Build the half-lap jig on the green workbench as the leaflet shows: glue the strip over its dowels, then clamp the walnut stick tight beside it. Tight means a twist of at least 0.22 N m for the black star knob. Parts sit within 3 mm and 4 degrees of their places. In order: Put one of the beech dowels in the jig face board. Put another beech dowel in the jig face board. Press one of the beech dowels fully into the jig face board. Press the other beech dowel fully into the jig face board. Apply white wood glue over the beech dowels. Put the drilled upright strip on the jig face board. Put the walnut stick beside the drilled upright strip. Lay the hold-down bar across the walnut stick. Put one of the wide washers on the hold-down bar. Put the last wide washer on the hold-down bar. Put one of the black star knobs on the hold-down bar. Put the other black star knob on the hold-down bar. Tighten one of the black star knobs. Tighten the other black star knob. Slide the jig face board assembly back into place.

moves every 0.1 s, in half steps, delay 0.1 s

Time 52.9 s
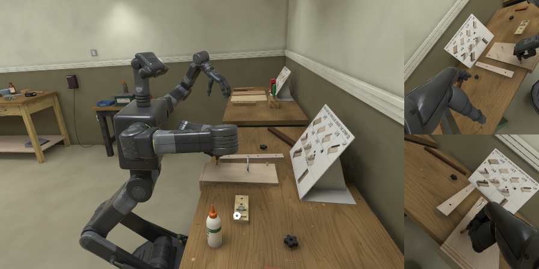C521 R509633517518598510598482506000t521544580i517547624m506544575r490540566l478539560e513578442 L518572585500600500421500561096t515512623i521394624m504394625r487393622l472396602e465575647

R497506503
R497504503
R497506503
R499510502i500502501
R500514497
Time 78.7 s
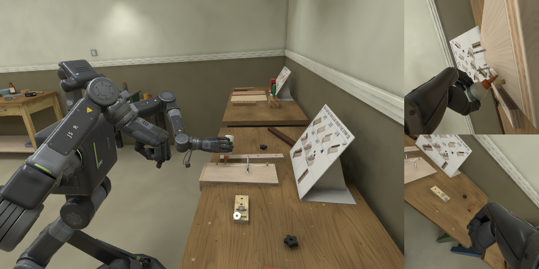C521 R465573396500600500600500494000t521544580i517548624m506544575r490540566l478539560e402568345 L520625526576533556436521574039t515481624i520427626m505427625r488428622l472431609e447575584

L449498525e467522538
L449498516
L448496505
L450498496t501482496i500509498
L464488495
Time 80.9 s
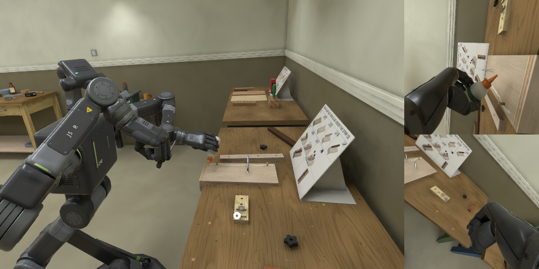C521 R465572396500600500600500494000t521544580i517548624m506544575r490540566l478539560e401568345 L503618508566564539430534563038t516481624i521427626m505428625r488429622l472431609e447575583

L498500438463500515500e521512473
L500494439463498515500e517510475
L496498441464500517500e517514475
L497496439464500517500e518514473
L498500438464500517500e518522473
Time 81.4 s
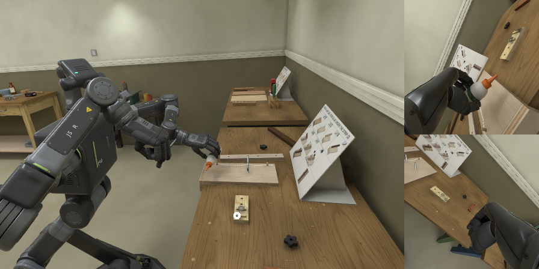C521 R465573396500600500600500494000t521544580i517548624m506544575r490540566l478539560e401568345 L503619489554584512423542548038t516481624i521427626m505428625r488429622l472431609e453578575

L501494438463498515500e516520472
L498498438463500515500e514524472
L497500439463500515500e514528472
L497498442464500514500e512530474
L496502441463500515500e509532474
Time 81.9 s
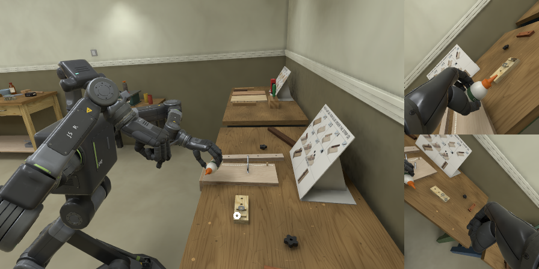C521 R465573395500600500600500494000t521544580i517548624m506544575r490540566l478539560e401568345 L502619471541590484417544533038t516481624i521427626m505428625r488429622l472431609e457585567

L497500442463498515500
L497498442463498515500
L499500443466500515500
L500500442464500514500
L497502439463500515500e505542467
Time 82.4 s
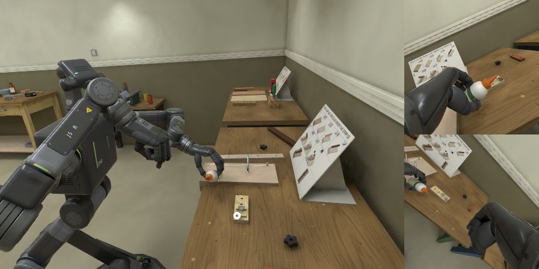C521 R465573395500600500600500494000t521544580i517548624m506544575r490540566l478539560e401568345 L502620456529586459411540521038t516481624i521427626m505428625r488429622l472431609e459592562

L497502439463498515500e503542466
L499502441463498515500e500544463
L497502442464500514500t499482496m500506498r499502499e497550463
L497502439464500514500e496552459
L497502436463498515500e492554454
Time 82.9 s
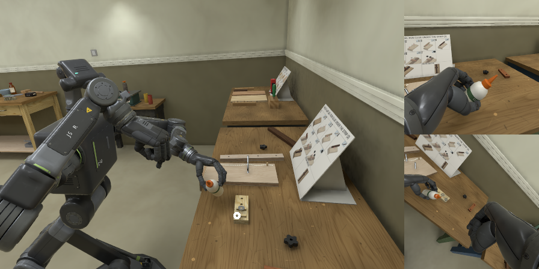C521 R465573396500600500600500494000t521544580i517548624m506544575r490540566l478539560e401568345 L501621437517570431405530507039t515481624i521427626m505427625r487429621l472431609e459607550

L497500436461498514500e488554450
L497504439463498515500e485556450
L497504439463498515500e481558446
L497506439463500515500e476560442
L496504438464500514500e470558440
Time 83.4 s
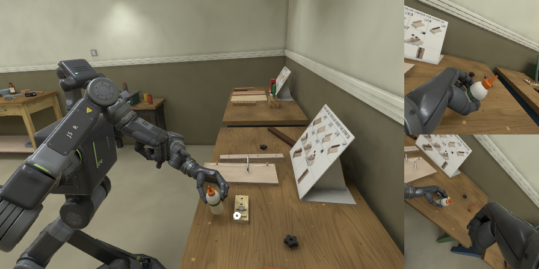C521 R465573395500600500600500494000t521544580i517548624m506544575r490540566l478539560e401568345 L501621421510548413402518499039t515481624i521428626m505427625r487429621l472431609e456618540

L496506438464498514500e465558433
L494506437463498513500e459556428
L494510439464498514500e460546431
L495518454471498512500e468530446
L496528470481498507500e478520465
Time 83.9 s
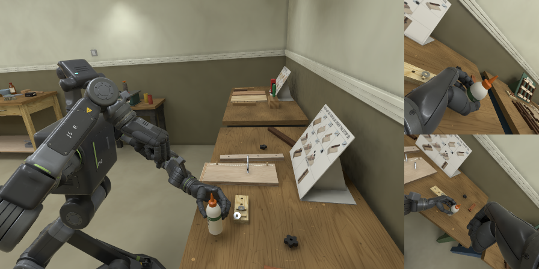C521 R465572395500600500600500494000t521544580i517548624m506544575r490540566l478539560e401567345 L500624403506517402400503494039t514481624i521428626m505427625r487429621l472431609e446633521

L496532489e486514483
L496526499e491510492
L497512503500500500500t502482496r501501500
hold
L499498502
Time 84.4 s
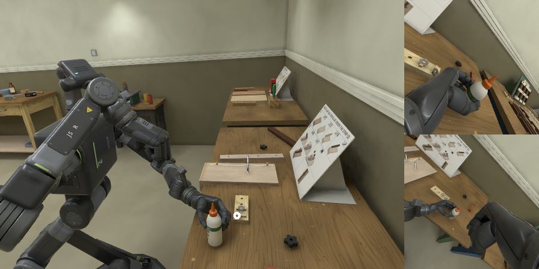C521 R465572396500600500600500494000t521544580i517548624m506544575r490540566l478539560e402567345 L500629401507514401400502494038t515481624i521427626m505427625r488429621l472431609e443635519

hold
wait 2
L497500503
L497504503e504494501
L499508502502500501500e509490502
L499508502e509490502
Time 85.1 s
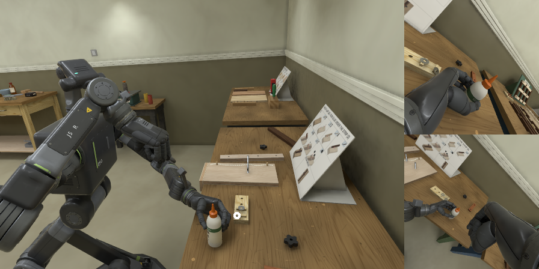C521 R465572396500600500600500494000t521544580i517548624m506544575r490540566l478539560e401567345 L500631401507514401400501494038t515481624i521427626m505427625r488428622l472431609e444634519

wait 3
Lt501491498i500505499m500503499r500501500
Lt499500500i500501500m500501500r500501500
Lt500501500i500499500m500499500r500499500l500499500
Lt500501500i500498500m500498500r500498500l500498500
Lt500501500i500497500m500497500r500497500l500497500
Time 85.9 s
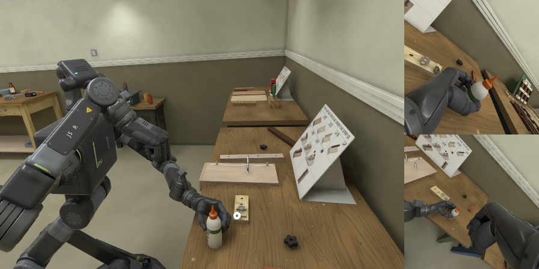C521 R465573396500600500600500494000t521544580i517548624m506544575r490540566l478539560e401567345 L500632401506515401400501494042t516483624i521426626m505426625r488427622l472430609e445634520

Lt500502500i500497500m500497500r500496500l500496500
Lt500508500i500492500m500492500r500490500l500487500
Lt500512500i500487500m500487501r500486500l501484500
Lt500515500i500484500m499483501r500484500l500480497
Lt500513500i500486500m499486500r500486500l500485496
Ll500491497
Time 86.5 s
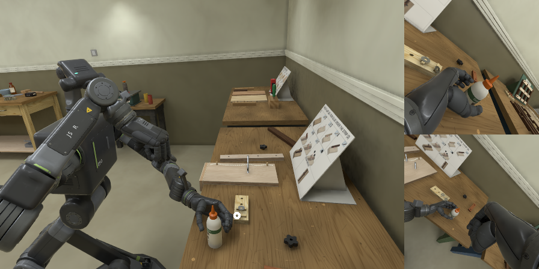C521 R465573395500600500600500494000t521544580i517548624m506544575r490540566l478539560e401567345 L500632401506515401400501494073t515497625i521409626m504409626r488410622l472409608e445634520

hold
hold
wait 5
L498496511
L496492529e512494529
L495486543e515490544
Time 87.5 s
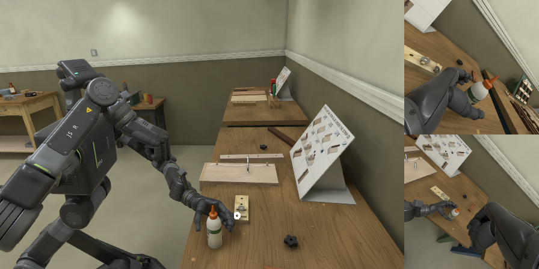C521 R465573395500600500600500494000t521544580i517548624m506544575r490540566l478539560e401568345 L499631403506515401400501494085t515503625i521404626m504403625r488404622l472403606e446633522

L496480550e513490549
L495474551e512488550
L494470556501500498500
L490462563506502500500
L487460570513502501500
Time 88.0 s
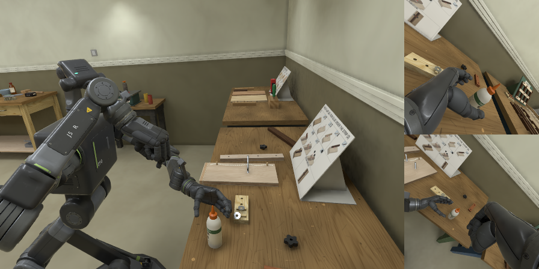C521 R465573396500600500600500494000t521544580i517548624m506544575r490540566l478539560e401568345 L498626416507516401400501493085t515503625i521404626m504403625r488404622l472403606e449629537

L480458581521502500500e534426585
L477456591527502502500e532408594
L475454600530502502500e522398596
L473452601531504501500e511394594
L471454597531504501500e501394588
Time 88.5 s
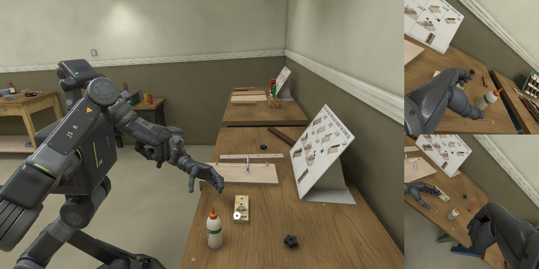C521 R465572396500600500600500494000t521544580i517548624m506544575r490540566l478539560e401568345 L494617436506533406400501494085t515503625i521404626m504403625r488404622l472403606e455613556

L471454597533504502500e489394583
L471456597531504503500e479400580
L472454603530504502500e466402579
L472456600531504501500
L471454597531502501500
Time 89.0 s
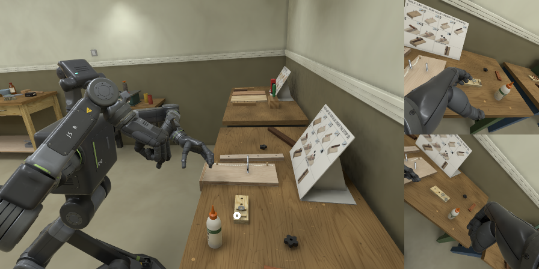C521 R465573396500600500600500494000t521544580i517548624m506544575r490540566l478539560e401568345 L487606464503560420400501497085t515503625i521404626m504403625r488404622l472403606e449583582

L471458594531502501500
L474456597531504501500
L474456597531504501500e437448551
L474456597533504502500
L473460596531502501500
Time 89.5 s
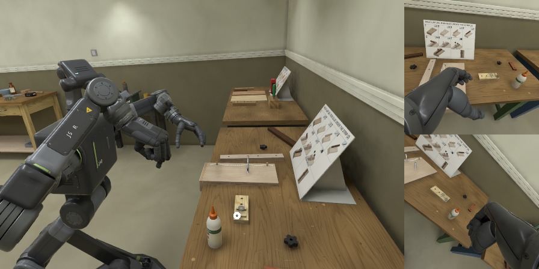C521 R465572396500600500600500494000t521544580i517548624m506544575r490540566l478539560e401567345 L480596489501579439400501499085t515503625i521404626m504403625r488404622l472403606e434569596

L474462597531502501500
L476458595531504501500
L476456598531504501500
L476456598531502501500
L477456597531502501500
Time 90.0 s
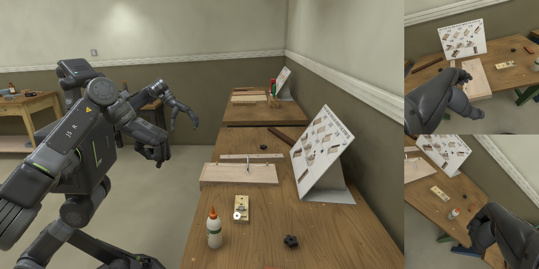C521 R465572396500600500600500494000t521544580i517548624m506544575r490540566l478539560e401567345 L474588512500592460400501502085t515503625i521404626m504403625r488404622l472403606e422566604

L477454594531502501500
L475454590531502501500
L475456587531502501500e465488510
L476460583528502501500e465488510
L480464572524502500500
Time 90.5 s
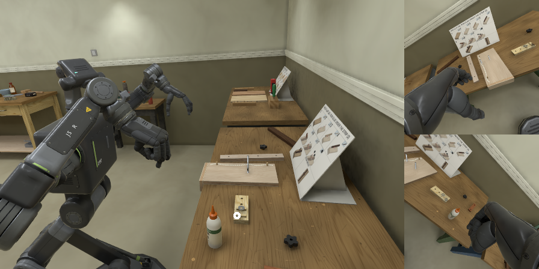C521 R465573396500600500600500494000t521544580i517548624m506544575r490540566l478539560e401568345 L467577539500599489400500503085t515503625i521404626m504403625r488404622l472403606e409565609

L484472555518502500500
L491484535513502501500
L497492516
hold
hold
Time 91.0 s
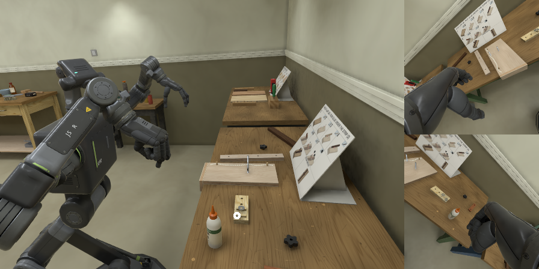C521 R465572396500600500600500494000t521544580i517548624m506544575r490540566l478539560e401567345 L464572550500600500400500505085t515503625i521404626m504403625r488404622l472403606e406565610

hold
hold
hold
L501500498
L503500497
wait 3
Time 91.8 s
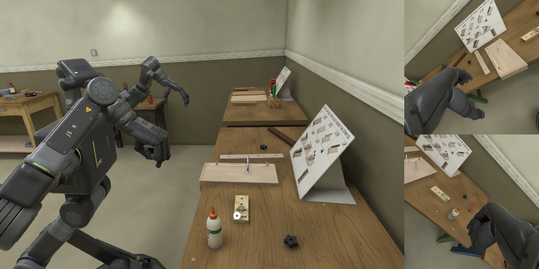C521 R465572396500600500600500494000t521544580i517548624m506544575r490540566l478539560e401567345 L464572550500600500400500505085t515503625i521404626m504403625r488404622l472403606e407565610

B502502500
B509509500
B518518500
B526527499
B533534499
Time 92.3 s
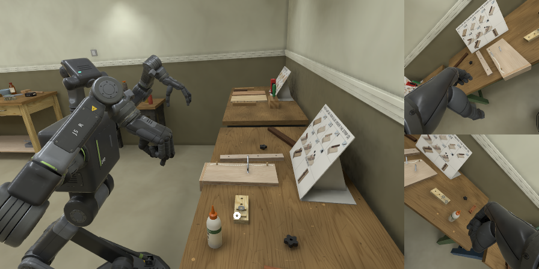C521 R471572402500600500600500494000t521544580i517548624m506544575r490540566l478539560e409567352 L471571555500600500400500505085t515503625i521404626m504403625r488404622l472403606e414565617

B539539499
B543543500
B543544500
B542543499
B540540499
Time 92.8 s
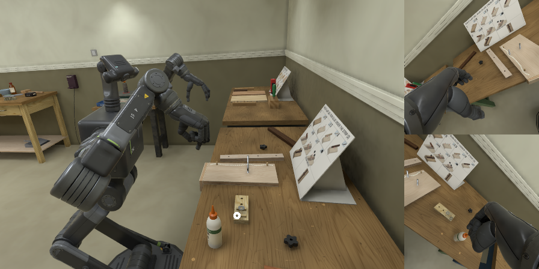C521 R496572424500600500600500494000t521544580i517548624m506544575r490540566l478539560e432567373 L496572578500600500400500505085t515503625i521404626m504403625r488404622l472403606e439565638

B534534499
B528528500
B520520500
B510510500
hold
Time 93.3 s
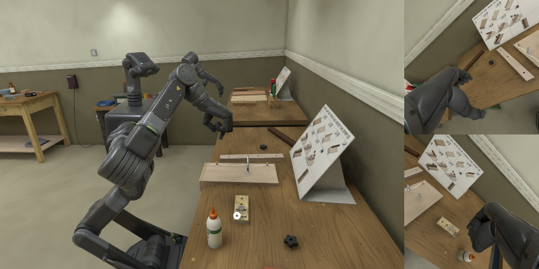C521 R511572438499600500600500494000t521544580i517548624m506544575r490540566l478539560e445568386 L511572591499600500400499505085t515503625i521404626m504403625r488404622l472403606e453565651

hold
hold
hold
hold
hold
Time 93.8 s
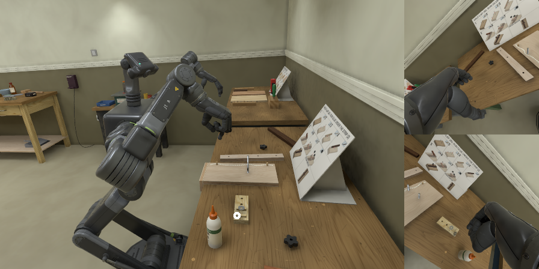C521 R509572436500600500600500494000t521544580i517548624m506544575r490540566l478539560e445567386 L509572590500600500400500505085t515503625i521404626m504403625r488404622l472403606e453565651

hold
hold
Ri500498500
Rt500500508i499506502m500500504r500500501
Rt498492529i499526505m499503520r500498513l501498505
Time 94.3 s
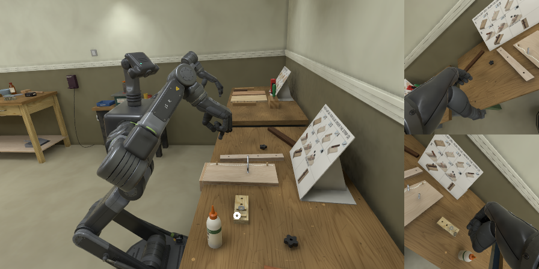C521 R510572437500600500600500494000t521544582i517549625m506543575r490540566l478539560e446567386 L509572590500600500400500505085t515503625i521404626m504403625r488404622l472403606e453565651

Rt496467542i501542503m498525542r499512541l500500526
Rt495449533i502547498m498548543r498544553l497525546
Rt496455515i505530496m499557528r498561540l493560538
Rt498472501i504518496m500540509r499550515l494563516
Rm500520501r500526501l498538498
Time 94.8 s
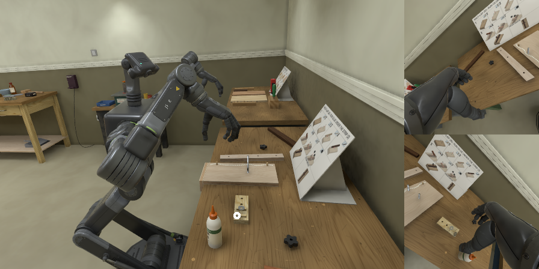C521 R510572437500600500600500494094t515493624i520602625m504600626r488594623l472589608e446567386 L510572590500600500400500505085t515503625i521404626m504403625r488404622l472403606e453565651

Rt500495499r500512498l500513495
Rr500507499l500505497
R502500504500498500500t500506501i500498501m500497500r500499499l500498501
R508508518500492500500t500512501i500492501m500491500r500491500l500493503
R517520536500484500500t500512501i500489501m500488500r500489500l500489505
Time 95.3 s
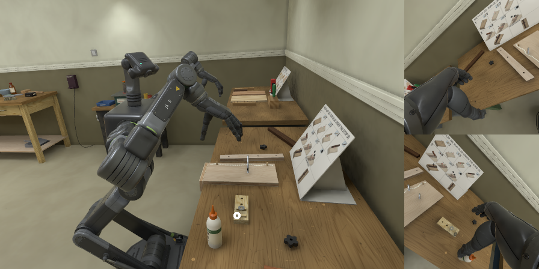C521 R510573438500600500600500496094t515494624i521602625m504603625r488602622l472597606e446567386 L509572590500600500400500505085t515503625i521404626m504403625r488404622l472403606e453565651

R528532559500474500500t500512500i500487500m500488500r500488500l500495502
R535540575500468500500t500505500i500489500m500488500r500489500l500497501
R537544585500464500500t500505500i500495500m500495500r500496500
R537544588500462500500t500503500i500496500m500496500r500497500
R537542588500462500500t500507500m500501500e556504527
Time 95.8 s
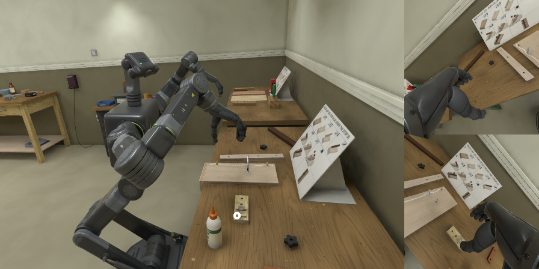C521 R519583457500600499597501524068t515506624i521588625m504588625r488589622l473589609e458569391 L510572590500600500400500505085t515503625i521404626m504403625r488404622l472403606e453565651

R537542585501462498500t500502500m500498500
R537542585501462498500t500505500i500497500m500498500
R540546585502462501500t500498500i499500500m500498500
R540546585502460501500i500501500
R540548585501460498500i500501500
